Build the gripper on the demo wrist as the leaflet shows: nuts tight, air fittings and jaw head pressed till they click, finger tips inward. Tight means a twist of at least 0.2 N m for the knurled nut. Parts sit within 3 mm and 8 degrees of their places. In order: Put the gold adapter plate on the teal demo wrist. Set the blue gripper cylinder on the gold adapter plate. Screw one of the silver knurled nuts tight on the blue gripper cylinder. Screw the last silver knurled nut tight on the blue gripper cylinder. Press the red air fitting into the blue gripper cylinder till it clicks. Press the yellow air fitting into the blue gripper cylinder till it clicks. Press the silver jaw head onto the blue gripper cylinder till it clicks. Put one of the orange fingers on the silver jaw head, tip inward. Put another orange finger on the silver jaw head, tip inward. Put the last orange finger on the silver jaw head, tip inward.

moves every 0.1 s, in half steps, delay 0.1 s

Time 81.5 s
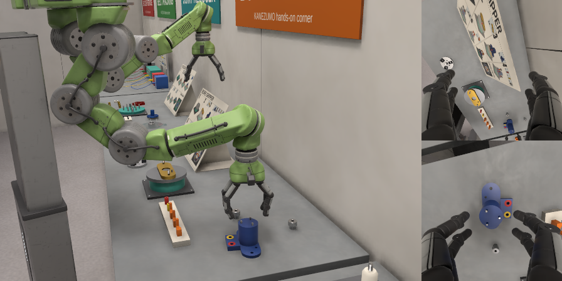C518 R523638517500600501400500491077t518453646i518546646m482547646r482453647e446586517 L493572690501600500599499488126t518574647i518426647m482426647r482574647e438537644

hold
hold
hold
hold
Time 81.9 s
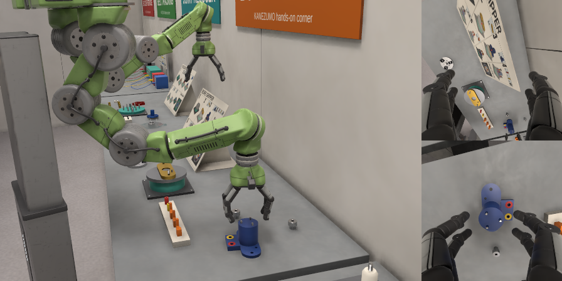C518 R523640517500600501400500491077t518453646i518546646m482547646r482453647e446587517 L493572690501600500599499488126t518574647i518426647m482426647r482574647e438537644

R498500501
R496500502
hold
hold
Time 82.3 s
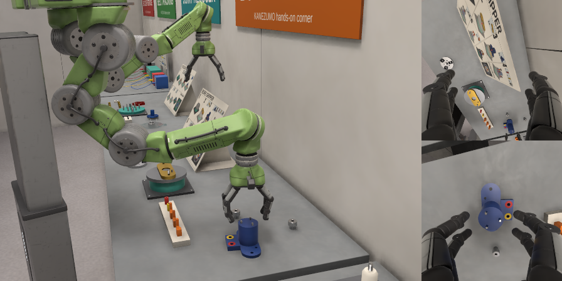C518 R523640517500600500400500491077t518453646i518546646m482547646r482453647e446587517 L493572690501600500599499488126t518574647i518426647m482426647r482574647e438537644

hold
R500514500
R504530503e507504501
R504542503498500501500
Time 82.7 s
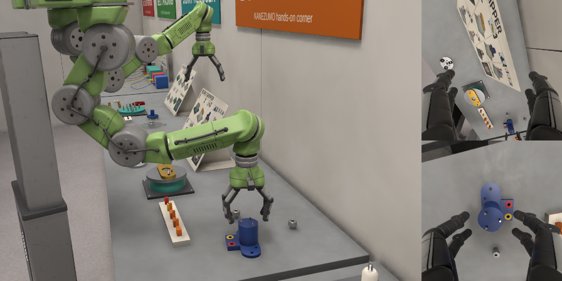C518 R523642518500600500400500491077t518453646i518546646m482547646r482453647e446587517 L493572690501600500599499488126t518574647i518426647m482426647r482574647e438537644

R504540500
R502536499500502500500
R501526497
R497516499
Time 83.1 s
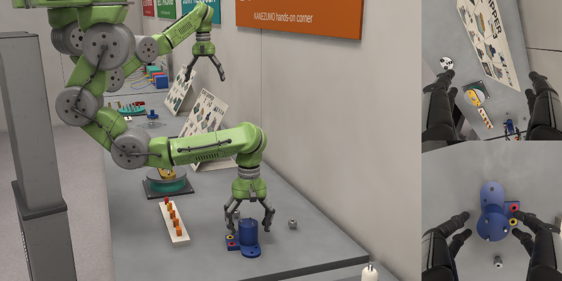C518 R524650518499600500400499492077t518453646i518546646m482547646r482453647e447589518 L493572690501600500599499488126t518574647i518426647m482426647r482574647e438537644

hold
hold
hold
Rt500504500i500497500m500497500r500503500
R499498498t500509500i500491500m500491500r500508500
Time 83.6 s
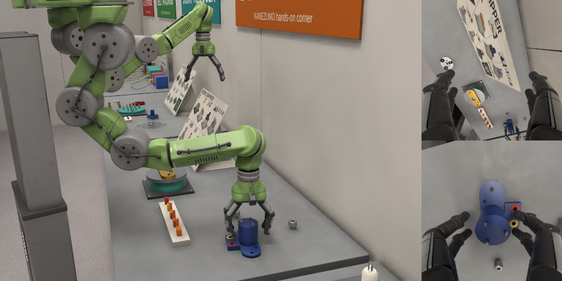C518 R524651518500600500400500492077t518453646i518546646m482547646r482453647e447590518 L493572690501600500599499488126t518574647i518426647m482426647r482574647e438537644

Rt500512500i500487500m500488500r500512500
Rt500512500i500488500m500488500r500512500
Rt500512500i500488500m500488500r500512500
Rt500512500i500488500m500488500r500512500
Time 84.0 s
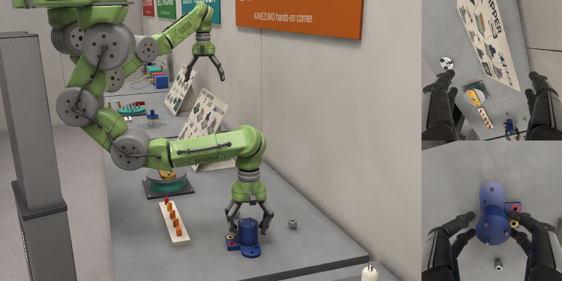C518 R524651518500600500400500492054t518465647i518535646m482536646r482463647e447590518 L493572690501600500599499488126t518574647i518426647m482426647r482574647e438537644

Rt500502500i500497500m500497500r500503500
Rt500506498i500488497m500489497r500511497
Rt500515494i500477492m500477492r500521492
Rt500521492i500469488m500469488r500530488
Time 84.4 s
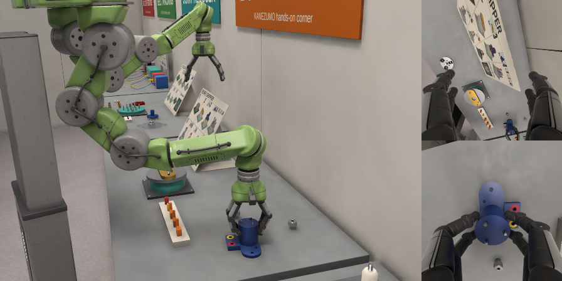C518 R524651518500600500400500492041t519472647i518529646m482529646r482472647e447590518 L493572690501600500599499488126t518574647i518426647m482426647r482574647e438537644

Rm500471489r500528489
Rr500527490
hold
R498490501
R496482502
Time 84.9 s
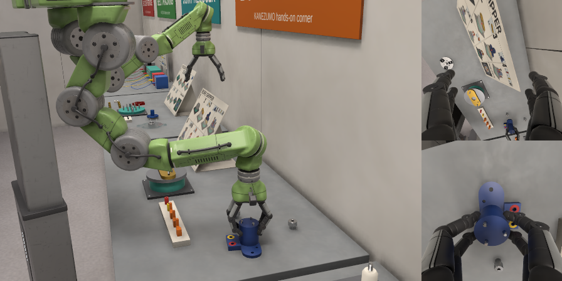C518 R524651518499600500400499492037t519474646i518527646m482527645r482474645e447590518 L493572690501600500599500488126t518574647i518426647m482426647r482574647e438537643

R496464502
R495450504500498500500
R495426518
R495416540500496500500
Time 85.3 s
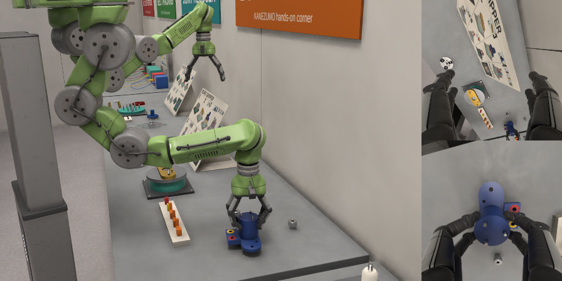C518 R524646518500600500400500492037t519474646i518527646m482527645r482474645e446588518 L493572690500600500599500488126t518574647i518426647m482426647r482574647e438537643

R499428572
R500454598501496502500
R502468612501496502500
R500476615501496502500
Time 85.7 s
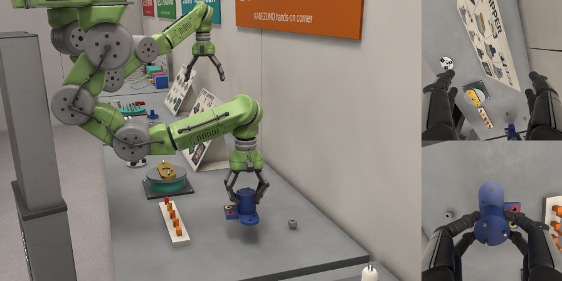C518 R523632532500600500401500489037t519474646i518527646m482527645r482474645e448584519 L493572690500600500599500488126t518574647i518426647m482426647r482574647e438537644

R501474613
R501472608502496499500
R495474606502496499500
R486480606503496501500
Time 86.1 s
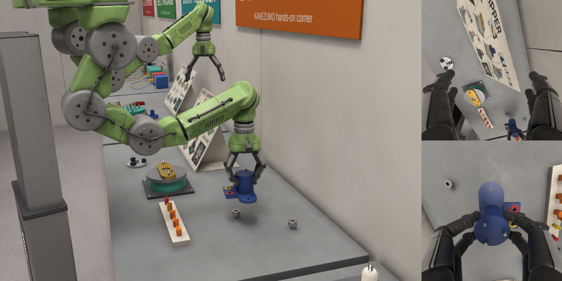C518 R524628555500600499401500487037t519474646i518527646m482527645r482474645e455582525 L493572691500600500599500488126t518574647i518426647m482426647r482574647e438537643

R475478605503496501500
R466474605502496499500
R454474604502496499500
R444476602
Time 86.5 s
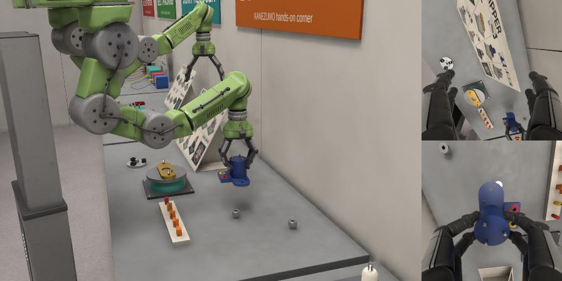C518 R519624577500600499401499484037t519474646i518527646m482527645r482474645e459580533 L493572691500600500599500488126t518574647i518426647m482426647r482574647e437537643

R434478594503496501500
R425480585
R415480572501496502500
R405478561500496500500
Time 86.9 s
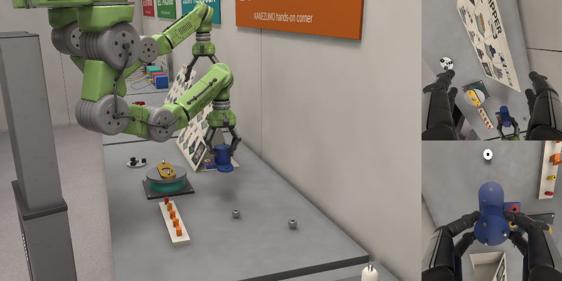C518 R506620597500600500402500482037t519474646i518527646m482527645r482474645e458579540 L493572691500600500599500488126t518574647i518426647m482426647r482574647e437537643

R397478549503496501500
R395480541503496501500
R396480538501496502500
R396478543501496502500
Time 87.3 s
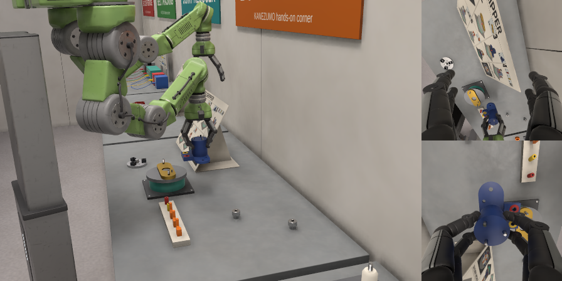C518 R485616608500600500402500479037t519474646i518527646m482527645r482474645e452578543 L493572691500600500599500488126t518574647i518426647m482426647r482574647e437537643

R396484547501496502500
R400496546501496502500
R418528537
R444552527501498502500
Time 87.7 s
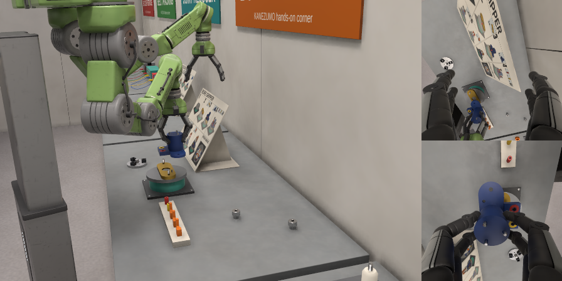C518 R464614617500600500403500476037t519474645i518527646m482527645r482474645e446578547 L493572691501600500599499488126t518574647i518426647m482426647r482574647e438537643

R470560512501498502500
R489550501i501471489m501473489r501527490
R497528495503498501500i501471489m501473489r501527490
Ri501471489m501473489r501527490
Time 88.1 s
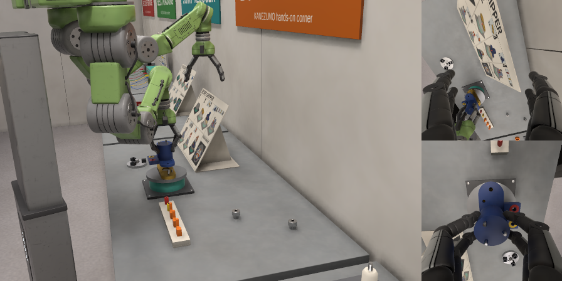C518 R456626621500600499403499475037t519474645i518527646m482527645r482474645e444585549 L493572691501600500599499488126t518574647i518426647m482426647r482574647e438537643

Ri501471489m501473490r501527490
Ri501471489m501473490r501527490
Ri501471489m501473490r501527490
Ri501471489m501473490r501527490
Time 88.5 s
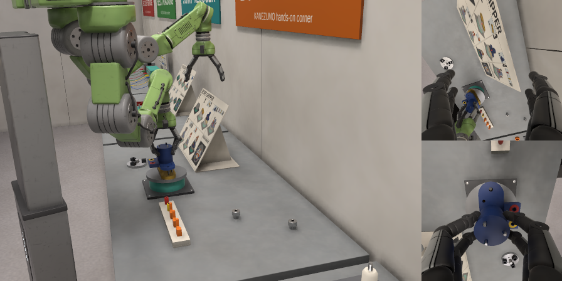C518 R456627621499600500403499474037t519474645i518527646m482526645r482474645e444587548 L493572691501600500599499488126t518574647i518426647m482426647r482574647e438537643

R503496496i501471489m501473490r502527490
Ri502471489m502473490r502527491e499452494
Ri502471489m502473490r502526491
Ri502471489m502473490r502527490
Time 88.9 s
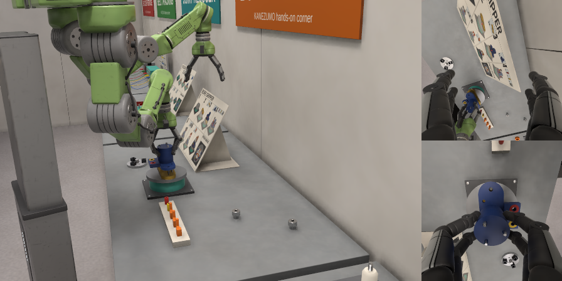C518 R456627621499600500403499474037t519474645i518527646m482526645r482474645e444587548 L493572691501600500599499488126t518574647i518426647m482426647r482574647e438537643

Ri502472489m502473490r502527490
Ri502472489m502473490r502527490
R498502496i502471489m502473490r502527490
R498510496i502471489m502473490r502527490
R496510497i502471489m502473490r502527490
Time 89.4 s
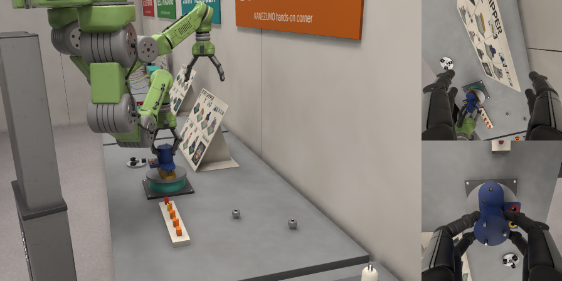C518 R456628621499600500403499474037t519474645i518527646m482526645r482474646e444587548 L493572691501600500599499488126t518574647i518426647m482426647r482574647e438537643

Ri502471489m502473490r502527490
R498498496t498519493i502471489m502473490r502527490
Ri502472489m502473490r502527490
Ri502472489m502473490r502527490
Rt499519493i502472489m502473490r502527490
R499498498i502472489m502473489r502526490
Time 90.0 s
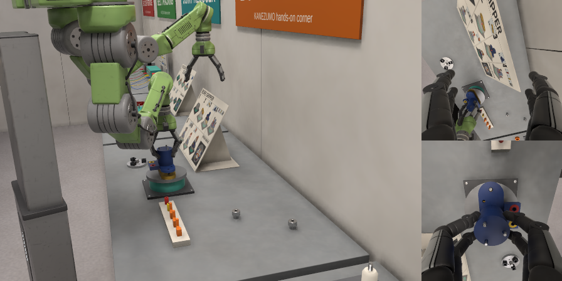C518 R456629621499600500403499474037t519474646i518527646m482527645r482474646e444588547 L493572691501600500599499488126t518574647i518426647m482426647r482574647e438537643

R501504497i502471489m502473489r502526490
R501510497i502471489m502473490r502527490
R501514497i502472489m502473490r502527490
R499514498i502471489m502473490r502526490
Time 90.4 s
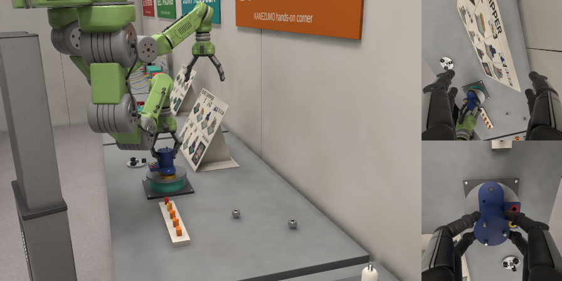C518 R456631621499600500403499474037t519474646i518527646m482527645r482474646e444589547 L493572691501600500599499488126t518574647i518426647m482426647r482574647e438537643

R499506498500500500500i502471489m502473490r502526490
Ri502471489m502473489r502526490
Ri502471489m502473490r502526491
Ri502471489m502473490r502526491
R501502497t499515495i502478492m502479493r502520493
Rt500505498i501492498m501493498r501507498
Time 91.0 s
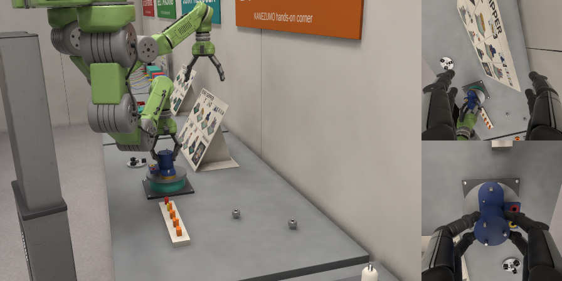C518 R456633621499600500403499474037t519474645i518527646m482527645r482474645e444589547 L493572691501600500599499488126t518574647i518426647m482426647r482574647e438537644

Rt500499500i500501500m500501500r500499500
Rt500499500r500499500
Rt500498500i500501500m500501500r500498500
Rt500498500i500501500m500501500r500498500
R498500496t500494500i500505500m500505500r500494500
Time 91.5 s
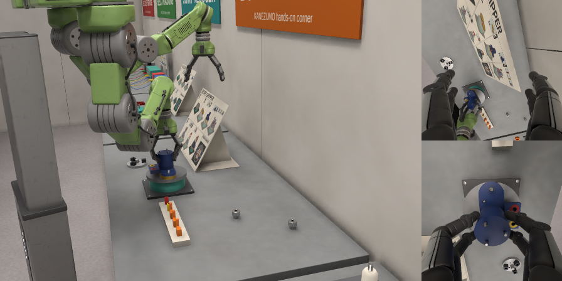C518 R456633621499600500403499474042t519472646i518530646m482529646r482472646e444590547 L493572691501600500599499488126t518574647i518426647m482426647r482574647e438537644

Rt499489501i500512501m500512501r500488501
Rt499490501i500512501m500513501
Ri500507501m500508501
Rt500497500m500502500
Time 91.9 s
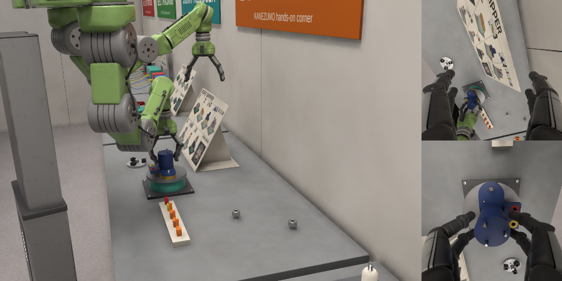C518 R456633621499600500403499474061t518462646i518539647m482539647r482462646e444590547 L493572691501600500599499488126t518574647i518426647m482426647r482574647e438537644

hold
R499496498i500499500
R499478498
R499460498
R501446497
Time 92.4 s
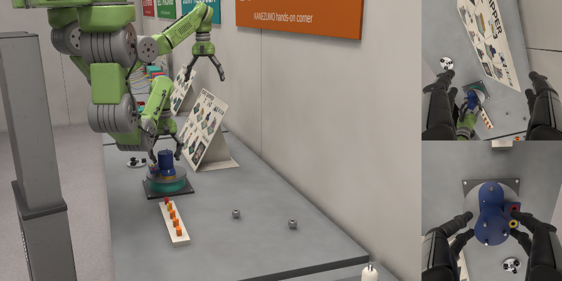C518 R456632621499600500403499474066t518459646i518541647m482541647r482460647e444589547 L493572691501600500599499488126t518574647i518426647m482426647r482574647e438537643

R501446497
R501462497
hold
hold
